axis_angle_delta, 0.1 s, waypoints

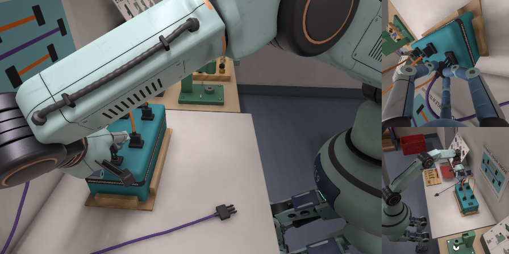R 575 126 167, 4 -69 -72, 85 40 -34, 18, tips 0 -24 146, 2 1 137, -20 14 146. Base. Camera 374 465 499, 6 -79 -61, -100 -7 0

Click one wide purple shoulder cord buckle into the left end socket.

position: 0.0 0.0 0.0; rotation: 0.02 -0.53 -0.85 0.9; gripper: 0.5; thumb: 0.1 1.3 -0.6; index: 0.5 0.3 0.4; middle: 1.2 -1.8 -0.9
base: -0.1 0.0 0.0
